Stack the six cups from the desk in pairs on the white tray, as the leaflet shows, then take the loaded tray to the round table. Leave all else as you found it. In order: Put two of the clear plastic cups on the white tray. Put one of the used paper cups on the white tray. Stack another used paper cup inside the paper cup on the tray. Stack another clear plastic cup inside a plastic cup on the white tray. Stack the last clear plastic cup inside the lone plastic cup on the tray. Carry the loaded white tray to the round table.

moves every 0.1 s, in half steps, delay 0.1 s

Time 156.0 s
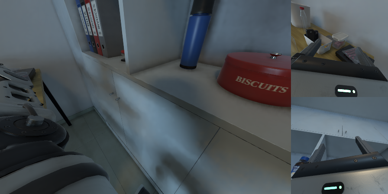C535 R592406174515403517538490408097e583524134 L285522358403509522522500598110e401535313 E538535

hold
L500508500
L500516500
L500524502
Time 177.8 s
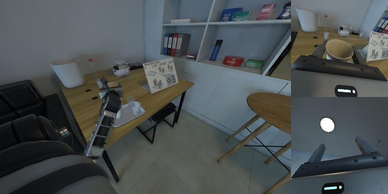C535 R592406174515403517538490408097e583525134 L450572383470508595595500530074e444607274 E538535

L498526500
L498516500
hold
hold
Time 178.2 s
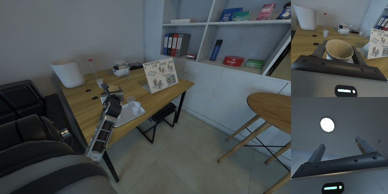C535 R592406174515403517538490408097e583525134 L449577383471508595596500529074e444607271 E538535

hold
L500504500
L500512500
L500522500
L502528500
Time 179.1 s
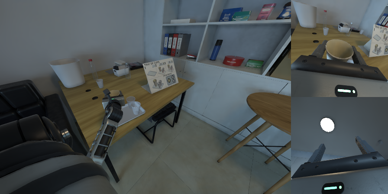C535 R592406174515403517538490408097e583524134 L450586383471508595596500529074e447608265 E538535

L500544500
L500540500e518500484
L500534500
L502528500
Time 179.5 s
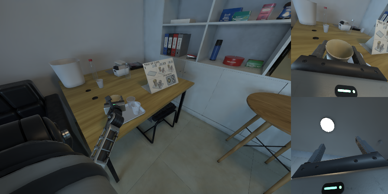C535 R592406174515403517538490408097e583525134 L449596382471508595596500529074e450608262 E538535

L502522500
L500514500
L500508500
L500504500
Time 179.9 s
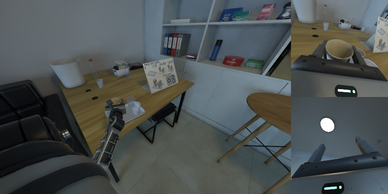C535 R592406174515403517538490408097e583525134 L450600383471508595596500529074e452609261 E538535

hold
hold
hold
L500504500
L500508500
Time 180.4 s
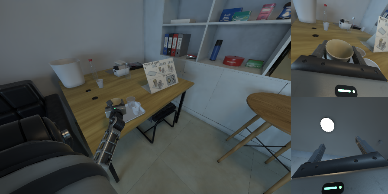C535 R592406174515403517538490408097e583525134 L450600383471508595596500529074e452609261 E538535

L500508500
L500508500
L500510500
L500508500
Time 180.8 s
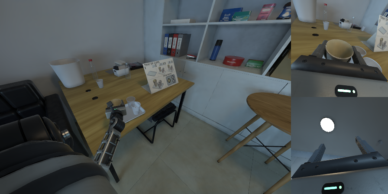C535 R592406174515403517538490408097e583525134 L450603383471508595596500529074e453609260 E538535

L500508500
L500510500
L500500500
hold
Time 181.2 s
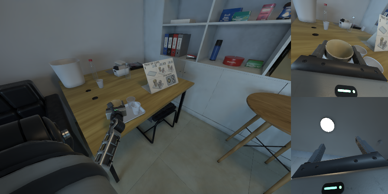C535 R592406174515403517538490408097e583525134 L450603383471508595596500529074e453609260 E538535

hold
hold
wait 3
L500500500500500500536
hold
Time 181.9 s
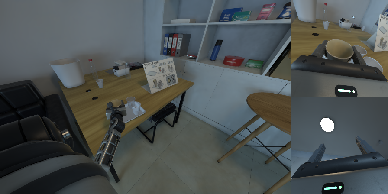C535 R592406174515403517538490408097e583525134 L450603383471508595596500529077e453609260 E538535

hold
hold
hold
L502496496
L502492490
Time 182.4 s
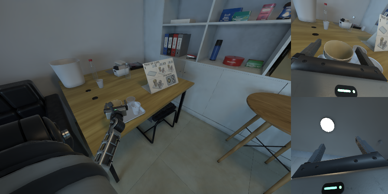C535 R592406174515403517538490408097e583525134 L450603382471508595596500529110e453609260 E538535

L504488482
L506484478
L508480474
L510476468e486496478
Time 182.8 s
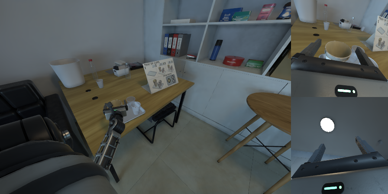C535 R592406174515403517538490408097e583525134 L451599377471508595596500529110e452608256 E538535

L510474468e474494482
L508478474
L506484482
L506488486
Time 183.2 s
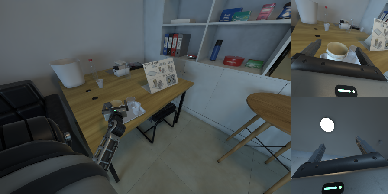C535 R592406174515403517538490408097e583525134 L453595372471508595596500529110e449607252 E538535

L502492492
hold
L500500500
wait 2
L500488500
